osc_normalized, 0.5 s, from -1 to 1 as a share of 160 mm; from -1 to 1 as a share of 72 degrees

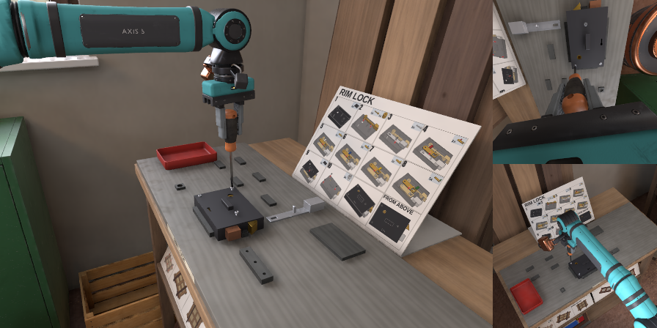R 748 35 208, 2 0 -100, -98 -18 -2, 33. Camera 464 -708 478, 37 84 -41, 92 -40 0

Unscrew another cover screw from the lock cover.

[0.009, 0.006, -0.006, -0.002, 0.002, 0.585, 0.58]
